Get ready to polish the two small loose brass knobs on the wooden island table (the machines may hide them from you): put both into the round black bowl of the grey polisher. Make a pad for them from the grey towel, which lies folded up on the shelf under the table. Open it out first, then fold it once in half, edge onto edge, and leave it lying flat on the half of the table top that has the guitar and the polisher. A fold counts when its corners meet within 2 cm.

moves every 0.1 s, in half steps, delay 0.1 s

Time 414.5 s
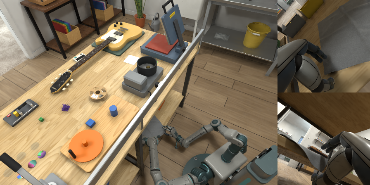C549 R545893468421531553482406529065t515507622i524588623m506588623r491531578l482532571e662867463 L496879431500600500571500429050t515485622i524420623m506420623r491468578l482468570e520828325

R494496503
R493496504
R496496504t500501500i500499500m500499500
R504490496t500505500i499500500m500497500r500500499
R515486487i500498500m500495500r500500499e519502504
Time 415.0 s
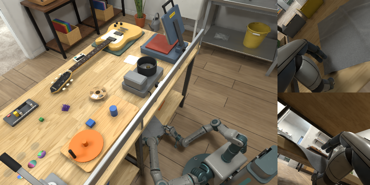C549 R544891469421531553482406529065t515508622i524588623m506588623r491531578l482532571e662867463 L496879431500600500571500429050t515485622i524420623m506420623r491468578l482468570e520828325

R521484484i500496500r500500499
R521484484t500508500i500491500m500495500r499500500
R512484490494500495500i500491500m500495500r500500501
R507488493487502491500t500507500i500492500m500490500r500500501
R504490496486502489500t500505500i500491500m500489500r500500499
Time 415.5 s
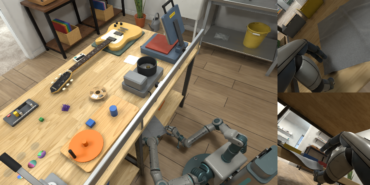C549 R549887466422535552480407532046t515518622i524578623m506580623r491531578l482532570e666866465 L495879431500600500571500429050t515485622i524420623m506420623r491468578l482468570e520828325

R504492498486502489500t500505500i500494500m500495500r500500499
R501494499t500505500i500495500m500496500
R501498499496500499500t500503498i500494499m500495499r500499499l501500499
R500500500t500502500i500499500m500498500r500500499l501500500
Rl500500501
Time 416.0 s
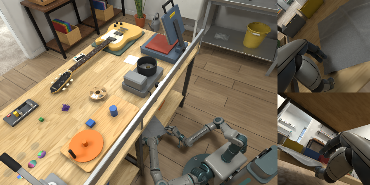C549 R549886465425544549476412541029t515524621i524568623m506569622r491531578l482532570e668863466 L496879431500600500571500429050t515485622i524420623m506420623r491468578l482468570e520828325

hold
Rm500501500
Rt500502500i500498500m500499500 L499502501t500496500i500505500m500505500
R499500499t500509498i500494499m500496499r500499499l501500499 L493510507
Rt500503500i500497500m500498500r500499500l501501500 L486518512t500491500i500505500m500505500
R496500499t501514496i499492499m500494498r500499498l501500499 L483522515i500505500m500505500
Rt500502501i500497500m500496501r500501500l500501501 L488520513i500505500m500505500
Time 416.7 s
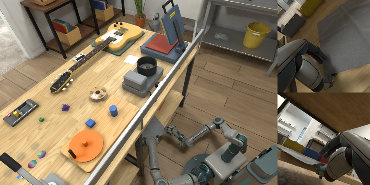C549 R549886465425544549476412541021t515530621i524566623m506567622r491531578l482532570e667863466 L494881433500600500571500429038t515479622i524425623m506425623r491468578l482468570e520827327

R499500499t500502501i500496500m500497501 L493516507t501498499i500505499m500505499
Rt499499502i501498500m500497501r500500501 L497514503t500501500i500502500m500501500
Rt500503500i500497499m500495500 L499514499t501493499i500504500m500504499r500501498l501500500
Rt500504500i500496499m500495500l501500500 L499512499t502481494i499509498m500509497r500501496l501500497
Rt500505500i500498500m500495500 L500508500t500499500i499500500m500501500r500500499l500500501
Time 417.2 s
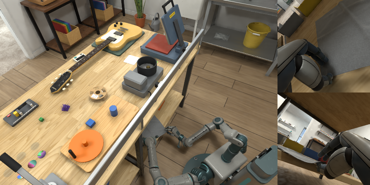C549 R549886465425544549476412541009t515535622i524559622m506560623r491531579l481533571e667863466 L492886434500600500571500429025t516472621i524432623m506432622r491469578l482468570e519827330

Ri500501500m500495500 Lt499507502i500496500m500496501
Rt500504500i500501500m500495500 Li501494501r500500501
Rt500504500i500496499m500495500
Rt500504500i500498500m500495500 Lm500498501l500499501
Rt500505499i500501500m500494499
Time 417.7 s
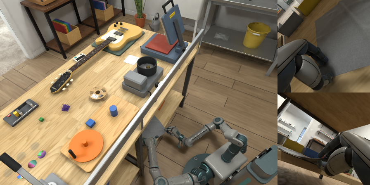C549 R549886465425544549476412541000t515540623i524556622m507553624r491531579l482532570e667863466 L492886434500600500571500429028t515474622i524430623m506430622r491469578l482468570e519827330

Rt500507499i500497499 Lt500502501
Rt500503499m499497499
Lm500498501
Ri500498499
Lt500499499
Ri500506502
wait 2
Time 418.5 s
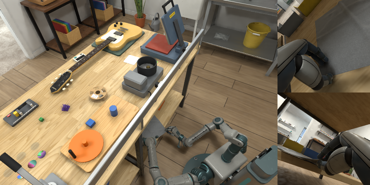C549 R549886465425544549476412541000t515540623i524556621m506553625r491531579l482532570e667863466 L492886434500600500571500429029t515475622i524430623m506430623r491469578l481468571e519827330

Ri500496499
hold
Ri500495499 Lm500498500
Ri500495499
Ri500495499
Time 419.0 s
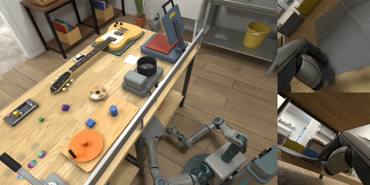C549 R549886465425544549476412541000t516540623i524554621m506553625r491531579l482532570e667863466 L492886434500600500571500429029t515475622i524430623m506430623r491469578l481468571e519827330

Rt500506498m500495498r500500499
Rt502521490i497492497m499487493r500499497l501499498
Rt504534481i495486494m498480489r500499496l501499496
Rt506541473i494483491m497476485r500499496l502499496
Rt506540474r500499496l502499496
Ri495483491r500499496l501500496 Lm500498501
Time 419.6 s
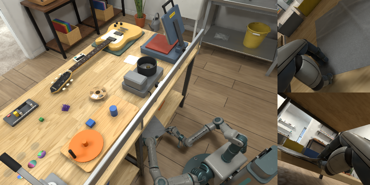C549 R549886465425544549476412541000t515541623i524551620m506551624r492530575l483531566e667863466 L492886434500600500571500429030t515475622i524430623m506430623r491469578l481468571e519827330

Rr500499496l501499496
Rr500499496l501499496
Rr500499496l501500496
Rr500499496
Rr500499496
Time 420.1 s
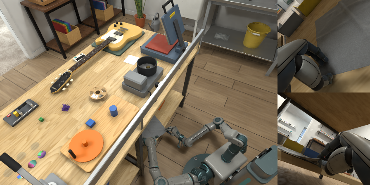C549 R549886465425544549476412541000t515542622i524551620m506551624r492528568l484531559e667863466 L492886434500600500571500429030t515475622i524430623m506430623r491469578l481468571e519827330

Rr500500496l500500498
hold
Rr500500497 Lm500499500
Rr500500497
hold
hold
Rr500501498 Lm500499501
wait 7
Lm500499500
hold
hold
hold
hold
hold
hold
L500502500501500501500
L501504499503500503500t500497500i500503500m500503500
Lt501491498i499504500m500505499r500500498l501500499
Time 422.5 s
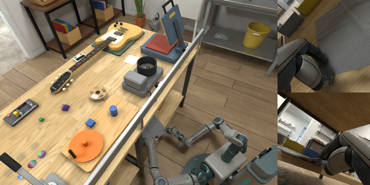C549 R549886465425544549476412541000t516542622i524551620m506550624r492529564l483531556e667863466 L492886434500600500571501429030t515475622i524430623m506430623r491469578l481468571e519827329

Lt500497500i500503500m500504500r500500499l501500500
L501502499500500500500t500497500i500504500m500504500
L503502497t501490497i499506499m500506498r500501498l501500499
Lt503474489i498514496m499513494r500501496l501501497
L501502499t505466482i498519494m499518492l502501496
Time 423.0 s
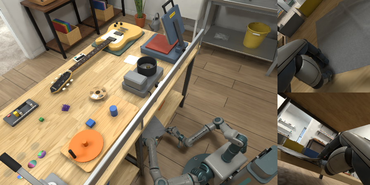C549 R549886465425544549476412541000t516542622i524551620m506550624r492529564l483531556e667863466 L492886434499600501571502429016t516467621i523436623m506436622r491469578l482468570e520828328

Lt503476486i498515495r500501496l502501496
Lt503480489i498514496r500501496l502500496
Lt503479488i497515495m499511495r500501496l501501496
Li498516494m499512495r500501496l501501496
Lt503478486i498518493m500513494r500501496l500501496
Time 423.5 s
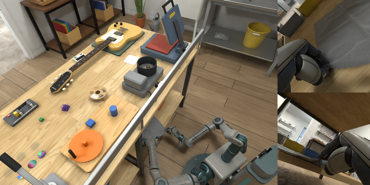C549 R549886465425544549476412541000t516542622i524551620m506550623r492529564l483531556e667863466 L493886433499600501571502429000t517453616i522442622m505445619r492470572l483470562e520828328

Lt503477486r500501496
Lm500512494r500501496
Lt502474485i493519493m497516493r500500496l501499499
Lt502473484m497517492r500500496l501499499
Lt502473484i491521492m499515493
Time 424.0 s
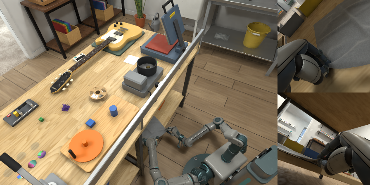C549 R549886465425544549476412541000t516542622i524551620m506549623r492529564l483531556e667863466 L493886433499600501571502429000t519452617i528443622m505449619r492472567l483470558e520828328

Lt502473483r500500497l500499499
Lt502472483i490522491m499510495r500500497
hold
Li492523490
Lm499511493
hold
Rm498481487 Li493525490
hold
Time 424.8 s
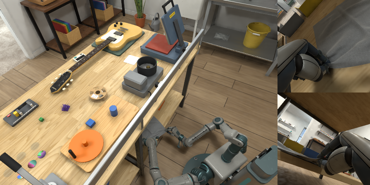C549 R549886465425544549476412541000t516542622i524552620m506548623r492529564l483531556e667863466 L493886433499600501571502429000t518449618i526441622m505455619r492472564l483469556e520828328

hold
R511498488496500496500 L506498497499500499500
R520496475488500492500 L514494494
R523496472486500492500e517500502 L518494492500500503500
R525496474488502492500e517502502 L521496489502500510500
R526496475488502492500e514498502 L521498489503500514500
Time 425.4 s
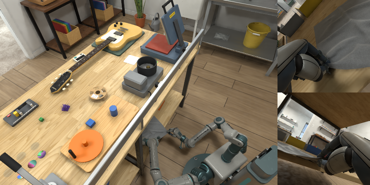C549 R553886460427551546471417548000t516542622i524552620m506548623r492529564l483531556e669863467 L495885432497600501571503429000t518449618i526441622m505455619r492472564l483469556e520828327

R522492480487502491500e510492504 L520494491503500514500
R504468504481502488500e505474510 L507474507500498511500
R485442530475502482500e500456514 L491454524495496509500t503473481
R477432542472502480500e498448514 L484446534492494509500
R475434545470500480500 L481448537493494507500
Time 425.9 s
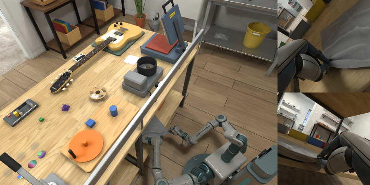C549 R554878461435567537463430562000t517543622i524552620m506548622r492529564l483531556e672858469 L497878434486599500571510431000t518450618i526441622m505455619r492472564l483469556e520827327

R469444550471500481500 L477456542496496504500
R465454558473500482500 L473464546497498503500
R460464566475500482500e475472501 L469472550
R458474568477500484500e467482497 L468480552
R460486566477500487500e464488494 L469492550
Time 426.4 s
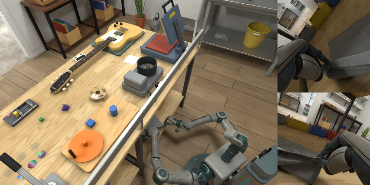C549 R544865477450585516453458577000t517543622i524553620m506547622r492529564l483531556e665845470 L489868448483599497573510432000t518450618i526441622m505455619r492472564l483469556e520816345

R462496563481500488500e459492491 L469498550
R466514559487502491500 L470510546
R468526555490502493500 L473518543
R469532550491500495500 L476524540
R470536549491500495500 L476526540
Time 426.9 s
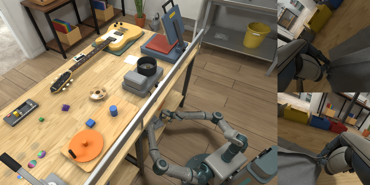C549 R535868493458590504450473582000t517543622i524553621m506547622r492529564l483531556e655844468 L481871460483599497573510432000t519450619i526441622m505455619r492472564l483469556e521816359

R472540550491500495500 L474528539
R473536546493500496500 L477526536
R484526529 L487516523
R496510510499502499500
hold
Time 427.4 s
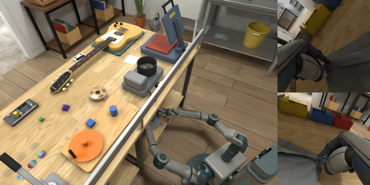C549 R530875501460592499449479584000t517543622i524553621m506547622r492529564l483531556e647845464 L477876468483599497573510432000t519450619i526441622m505455619r492472564l483469556e523818368

hold
hold
R500502500
L499500499
R499502501 L497500497
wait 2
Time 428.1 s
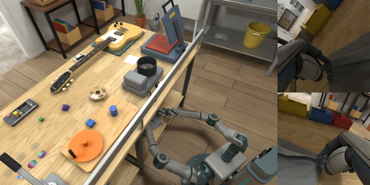C549 R530875502461592499450480584000t517543622i524553621m506547622r492529564l483531556e647845464 L477876468483598497573511432000t519450619i526441622m505455619r492472564l483469556e523818367

L500500500
hold
hold
hold
hold
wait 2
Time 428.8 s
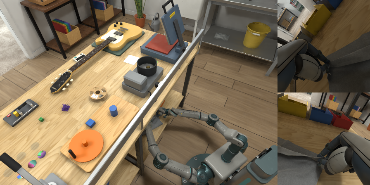C549 R530875502461592499450480584000t517543622i524553621m506547622r492529564l483531556e647845464 L477876468483598497573511432000t519450619i526441622m505455619r492472564l483469556e523818367

hold
hold
hold
hold
hold
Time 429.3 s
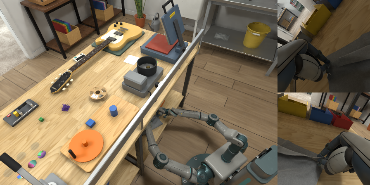C549 R530875502461592499450480584000t517543622i524553621m506547622r492529564l483531556e647845464 L477876468483598497573511432000t519450619i526441622m505455619r492472564l483469556e523818367

hold
hold
hold
hold
hold
hold
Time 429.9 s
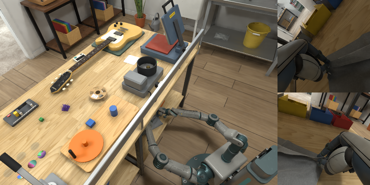C549 R530875502461592499450480584000t517543622i524553621m506547622r492529564l483531556e647845464 L477876468483598497573511432000t519450619i526441622m505455619r492472564l483469556e523818367

hold
hold
hold
hold
hold
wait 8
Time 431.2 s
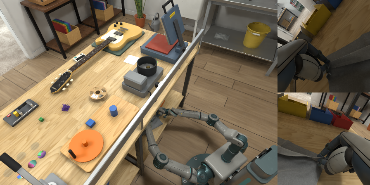C549 R530875502461592499450480584000t517543622i524553621m506547622r492529564l483531556e647845464 L477876468483598497573511432000t519450619i526441622m505455619r492472564l483469556e523819367

hold
hold
hold
hold
hold
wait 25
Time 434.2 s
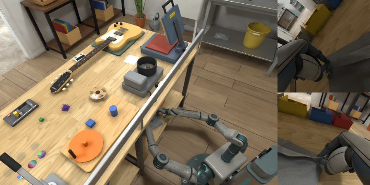C549 R530875502461592499450480584000t517543622i524553621m506547622r492529564l483531556e647845464 L477876468483598497573511432000t519450619i526441622m505455619r492472564l483469556e523818367

hold
hold
hold
hold
hold
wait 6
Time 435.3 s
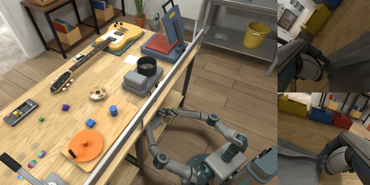C549 R530875502461592499450480584000t517543622i524553621m506547622r492529564l483531556e647845464 L477876468483598497573511432000t519450619i526441622m505455619r492472564l483469556e523818367

hold
hold
hold
hold
hold
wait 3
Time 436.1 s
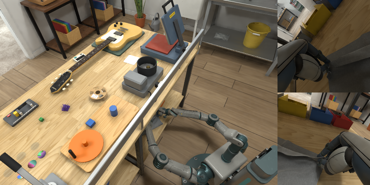C549 R530875502461592499450480584000t517543622i524553621m506547622r492529564l483531556e647845464 L477876468483598497573511432000t519450619i526441622m505455619r492472564l483469556e523818367

hold
hold
hold
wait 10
R499502501
R492508506496500502500 L492506503497500500500
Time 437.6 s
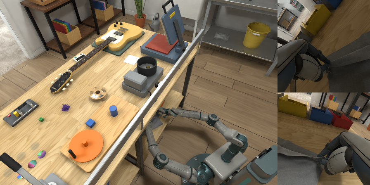C549 R530875502461592499450479584000t517543622i524553621m506547622r492529564l483531556e647845464 L477876468483598497573511432000t519450619i526441622m505456619r492472564l483469556e523819367

R485514513493498504500 L486512506496498499500
R482518516492498503500 L485514508
R482518516492498503500 L485512508497498500500
R483516515493500504500 L485514508496498499500
R486518515494500503500 L489512509
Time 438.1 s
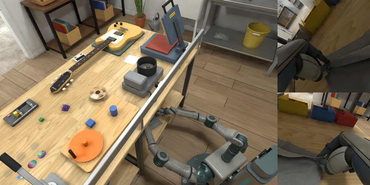C549 R526879505459591492449484584000t517543622i524553621m506547622r492529564l483531556e642847461 L473879469484598493574508433000t519450619i526441622m505456619r492472564l483469556e524820372

R489518512494500503500 L490514507
R492518512496500502500 L490516507
R492516512496500502500 L493516507
R490516510496500502500 L493514507
R496512507497500500500 L496508504
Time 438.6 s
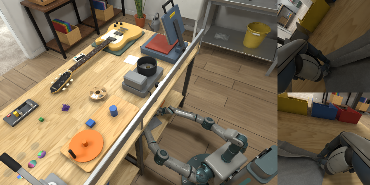C549 R523884508457589487449487585000t517543622i524553621m506547622r492529564l483531556e636848457 L471883471485599493574507433000t519450619i526441622m505456619r492472564l483469556e525823376

hold
L500500500
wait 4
R500498500
hold
hold
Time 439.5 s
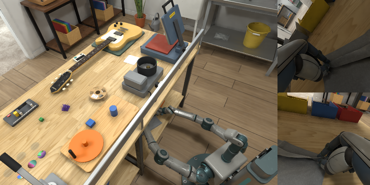C549 R522885509457589487449488585000t517543622i524553621m506547622r492529564l483531556e634848456 L470884472484599493574507433000t519450619i526441622m505456619r492472564l483469556e525824377

hold
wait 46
R501500501 L497502506
R506500503 L493502510i494523491m499510493
L492502512t500481488i495519493m500504497r500499502l501501504
L490500510t498499498i497509497m501493501r499498506l500500505
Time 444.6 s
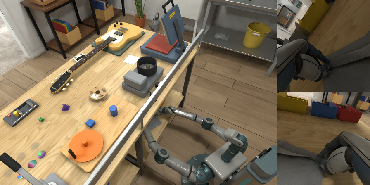C549 R523884509457589487449488585000t517543622i524553621m506547622r492529564l483531556e635848456 L469884473484599493574507433000t518450619i524440622m505456619r492471564l483469556e526825378

L490500510t496521504i499492501m500481504r499499507l500500511
L489498512t496515504i498501500m501484505r500500507l499499511
L489498517503500503500t494526504i498493501m502474505r500500506
L485500522506500505500t498511501i499497500m502489502r500499503
L485498525507500507500t500507500i500494500m501493500r500499502l500499502
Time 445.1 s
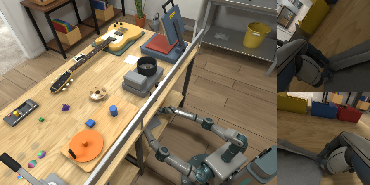C549 R523884509457589487449488585000t517543622i524553621m506547622r492529564l483531556e635848456 L466884477483598494574508433022t515471623i523435623m506433623r492470576l482469568e528827383

L487496523504500507500r500499502l500499502
L489484517503500506500
L492470512i500498500
L495460509i500499500
L496462507
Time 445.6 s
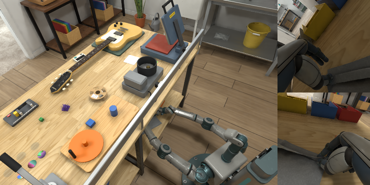C549 R523884509457589487449488585000t517543622i524553621m506547622r492529564l483531556e635848456 L463879482479598497574514434029t515474622i524430623m507430623r492469578l482468570e531829389

L499476504
L499492501
hold
L500500500
hold
hold
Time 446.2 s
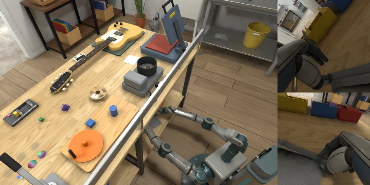C549 R523884509457589487449488585000t517543622i524553621m506547622r492529564l483531556e635848456 L463875482479598497574514434029t515474622i524430623m507430623r492469578l482468570e533828391

R497500506500500503500t504533479i495483493m498484490r499500500l500500502
R493500510502500504500t501520490i497491497m499494495r499501504l501499504
R493502510503500503500t498492499i499509501m501515500r499501506l500500508
R493500510504500504500t498495500i500504501m501510501r499502511l499501509
R492500514504500507500t498481501i501516502m501521502l499501507
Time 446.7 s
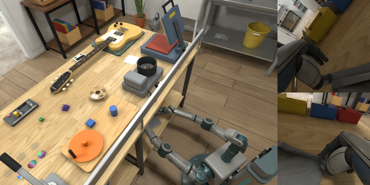C549 R522884511455588488449485585000t516542621i524557622m505554622r492530570l483530562e633848455 L463875482479598497574514434029t515474622i524430623m507430623r492469578l482468570e533828391

R491500519507500507500t499491501i500506501m501508501r500501506
R489498517509500508500t500489500i500510501m501510500l500502505
R491494516509500508500
R493484513506500505500i500504500
R497468509504500504500m500501500
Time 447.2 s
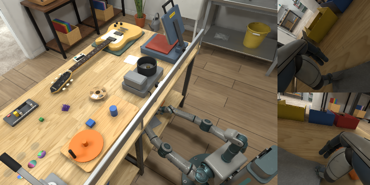C549 R519883516449586494450477583028t515526622i524570623m507570623r492531578l482532570e630848452 L463875482479598497574514434029t515474622i524430623m507430623r492469578l482468570e533828391

R499458507506500503500
R500460506506500503500
R499474501
hold
R500500500
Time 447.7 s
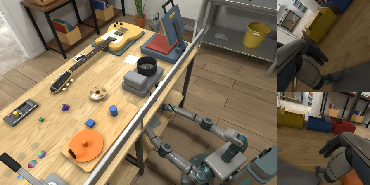C549 R519875517447585497450472582030t515525622i524570623m507570623r492531579l482533570e631845454 L463875482479598497574514434029t515474622i524430623m507430623r492469578l482468570e533828391

hold
R503498500 L500500497501500501500i500501500
R513488495e525514520 L499504483509498505500
R525478491e548516537 L503512467517494511500m500501500
R538472486501498501500e568516545 L505520463519494509500
R549468477507496504500 L505526472516496507500
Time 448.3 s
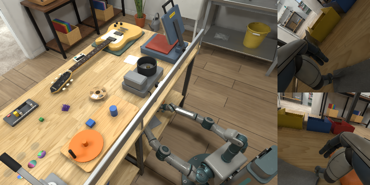C549 R522872516447585497451472582030t515525622i524570623m507570623r492531579l482533570e637847458 L463876479475597503574521436029t515474622i524431623m507430623r492469578l482468570e528825382

R561468470511494505500 L501526484510498504500
R572470464513492507500 L497526497
R581470464513492507500 L492518509
R582474465513492507500e601518518 L489510517
R585474465513492507500e599514511 L488502522
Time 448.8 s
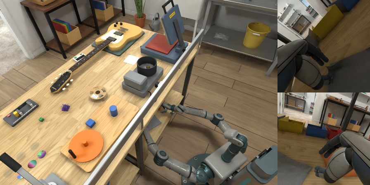C549 R539864508443582503449461576030t515525622i524570623m507570623r492531579l482533570e663851469 L462882476471595510574529440028t515475622i524431623m507431623r492469578l482468570e524825376

R582476465510492507500t500499500m500501500e595508504 L488502522
R582476465510492507500t500496500i500504500m500504500e593506497 L489502517
R585478462511492505500t500499500i500501500m500501500e596500491 L492504514
R586482461511492505500t500491500i500509500m500509500e597498484 L495506511
R585486459513492507500e597498476 L496510507
